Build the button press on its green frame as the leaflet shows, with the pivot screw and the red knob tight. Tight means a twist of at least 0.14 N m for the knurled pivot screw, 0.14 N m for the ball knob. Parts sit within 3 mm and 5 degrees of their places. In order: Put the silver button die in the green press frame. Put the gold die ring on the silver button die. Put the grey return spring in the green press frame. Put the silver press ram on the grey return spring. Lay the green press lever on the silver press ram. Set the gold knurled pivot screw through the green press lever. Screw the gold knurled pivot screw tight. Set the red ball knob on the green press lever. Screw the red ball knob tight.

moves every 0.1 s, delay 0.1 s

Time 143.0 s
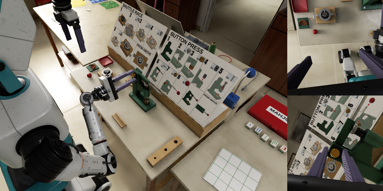C549 R485660426579499561525592471037e456693321 L416625440500600500567500426128e341565441

R500500500476500482500
R500500500476500482500
R501500500476501481500
R500500501479500484500
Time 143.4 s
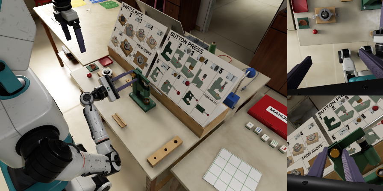C549 R485661426579499562547565441037e460691322 L416625440500600500567500426128e341565441

R500500500488500491500
hold
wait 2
R500500501
hold
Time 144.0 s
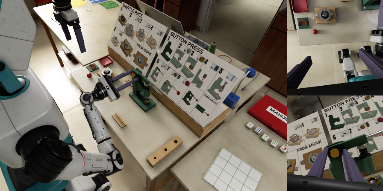C549 R485661426579499562554550432037e463690322 L416625440500600500567500426128e341565441

hold
R500500500500500500496
R499499500
hold
R500500500
R500501500500500500496
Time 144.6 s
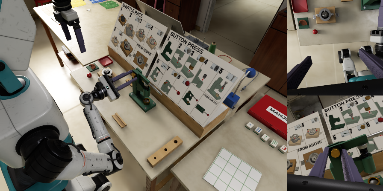C549 R485660426579499562554550432033e462690323 L416625440500600500567500426128e341565441

hold
R500500500500500500496
hold
R500500500500500500496
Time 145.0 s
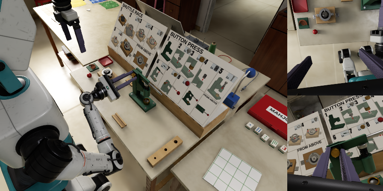C549 R485661426579499562554550432025e462690322 L416625440500600500567500426128e341565441

hold
R500499500500500500496
hold
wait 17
R500499500504500502500
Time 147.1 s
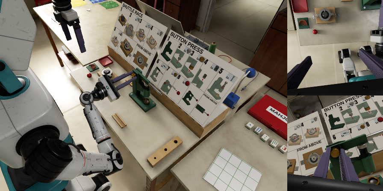C549 R485661426579499562554550432023e462690322 L416625440500600500567500426128e341565441

R500499500513500509500
R500499500521500516500
R500499500524500518500
R500499500524500518500
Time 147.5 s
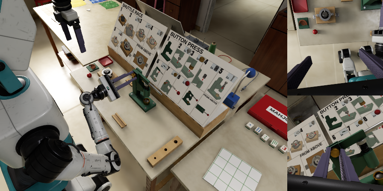C549 R485661426579499561546568442023e459691322 L416625440500600500567500426128e341565441

R500499500524500518500
R500500500524500518500
R500500500524500518500
R500500500524500518500
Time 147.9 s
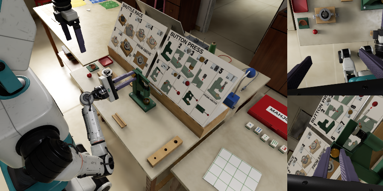C549 R485661426579499561523593472023e452694321 L416625440500600500567500426128e341565441

R500500500521500516500
R500500500512500509500
hold
hold
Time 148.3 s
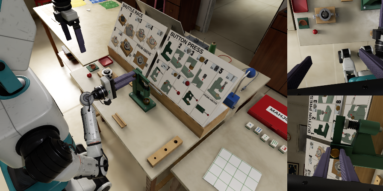C549 R485660426579499561501600500023e446695320 L416625440500600500567500426128e341565441

R500500500500500500514
hold
hold
hold
hold
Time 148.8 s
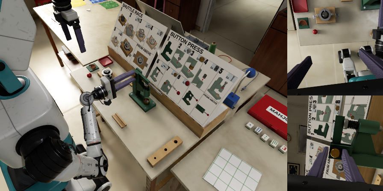C549 R485660426579499561501600501037e446695320 L416625440500600500567500426128e341565441

hold
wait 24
Re508498501
Re523494503
Re533490505
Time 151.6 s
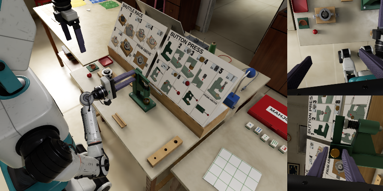C549 R485660426579499561501600501037e447695320 L416625440500600500567500426128e341565441

Re535487506
Re534485507
Re531484508
hold
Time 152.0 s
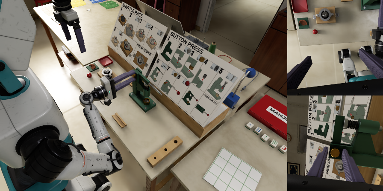C549 R485660426579499561501600501037e462690323 L416625440500600500567500426128e341565441

Re507495502
hold
hold
hold
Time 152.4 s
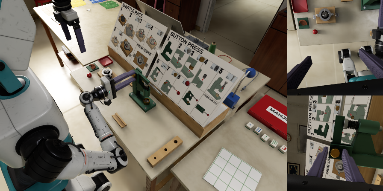C549 R485661426579499561501600501037e467687324 L416625440500600500567500426128e341565441

R500500500499500499500
R500500500491500493500
R500500500481500486500
R500499500477500482500
R500499500476500481500
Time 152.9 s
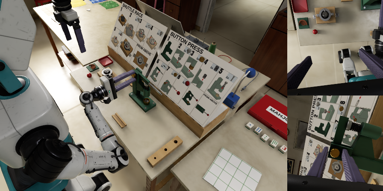C549 R485661426579499561512598487037e469686324 L416625440500600500567500426128e341565441

R500500500476500481500
R500500500476500482500
R500500500476500482500
R500500500476500482500
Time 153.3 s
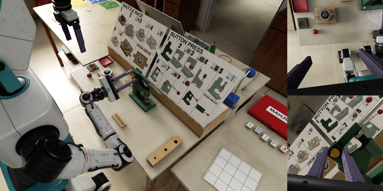C549 R485660426579498562538580453037e473683326 L416625440500600500567500426128e341565441

R500500500477500482500
R500500500485501489500
R500500500495500496500
hold
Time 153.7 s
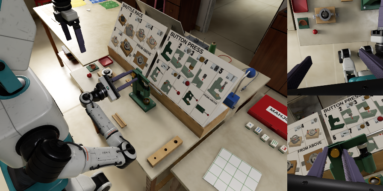C549 R485660425579498562554551433037e476680327 L416625440500600500567500426128e341565441

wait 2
R500500501
hold
R500500500
hold
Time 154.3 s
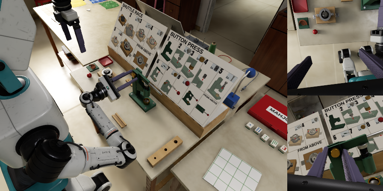C549 R485660426578498562554550433037e476680327 L416625440500600500567500426128e341565441

hold
R500500500500500500496
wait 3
R500500500500501500496
hold
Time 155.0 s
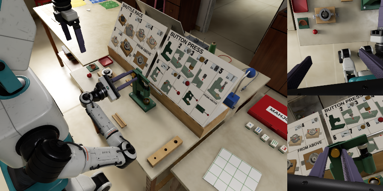C549 R485660426579498562554550433029e476680327 L416625440500600500567500426128e341565441

R500500500500500500496
hold
R500500500500500500496
hold
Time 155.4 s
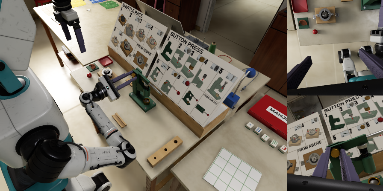C549 R485660426579498561554550432024e476680327 L416625440500600500567500426128e341565441

R500500501500500500496
hold
hold
R500500500
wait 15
R500500500505500504500
R500500500514500511500
R500500500521500516500
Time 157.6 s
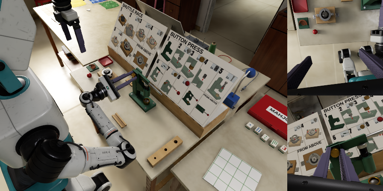C549 R485660426579498561553553434023e476680327 L416625440500600500567500426128e341565441

R500500500524500518500
R500500500524499519500
R500500500524499519500
R500500500524500519500
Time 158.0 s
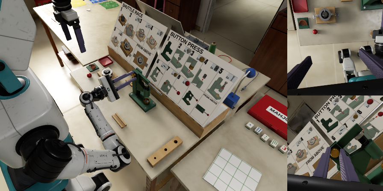C549 R485661426579499561534584458023e470685324 L416625440500600500567500426128e341565441

R499500500524500518500
R499500501524500518500
R500500500519500515500
R500500500510500508500
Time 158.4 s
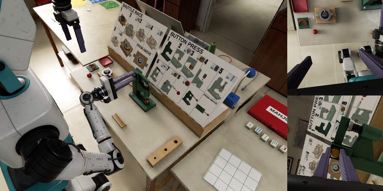C549 R485660426579499561507599492023e462689323 L416625440500600500567500426128e341565441

hold
hold
R500500500499500499514e483508497
Re466514494
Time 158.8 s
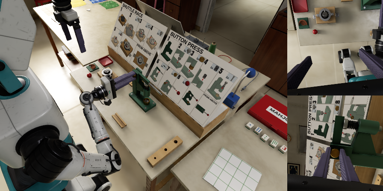C549 R485660426580499561500600501023e461690322 L416625440500600500567500426128e341565441

R500500500500500500500
hold
hold
hold
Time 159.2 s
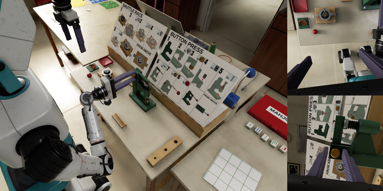C549 R485660426580499561501600501037e452694321 L416625440500600500567500426128e341566441

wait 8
R500500500500500500496
hold
hold
hold
R500500500500500500496
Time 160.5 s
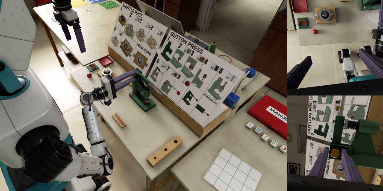C549 R485660426580499561501600501033e452694321 L416625440500600500567500426128e341566441

hold
R500500500500500500496
hold
R500500500500500500496
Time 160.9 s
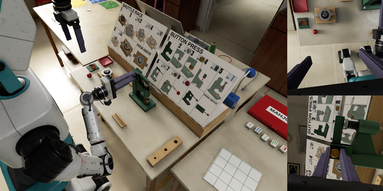C549 R485660426580499561501600501025e452694321 L416625440500600500567500426128e341566441

hold
R500500500500500500496
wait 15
R500500500500500500515
R500500500500500500514
hold
hold
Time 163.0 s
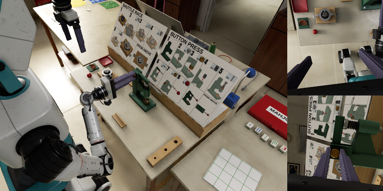C549 R485660426580499561501600501023e452694321 L416625440500600500567500426128e341566441

hold
hold
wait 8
R500500500495500496500
R500500500486500489500
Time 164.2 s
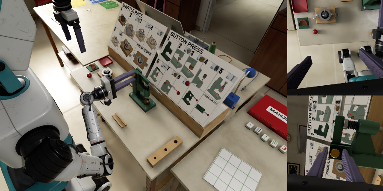C549 R485660426580499561501600501037e452694321 L416625440500600500567500426128e341566441

R500500500479500484500
R500500500476500482500
R500500500475500482500
R500500500476500482500
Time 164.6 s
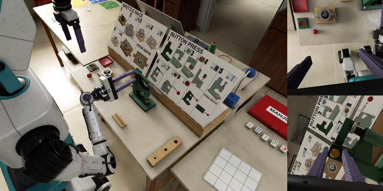C549 R485661426579498561522594473037e456693321 L416625440500600500567500426128e341566441

R500500500476500482500
R500500500476500482500
R500500500476500482500
R500500500476500481500
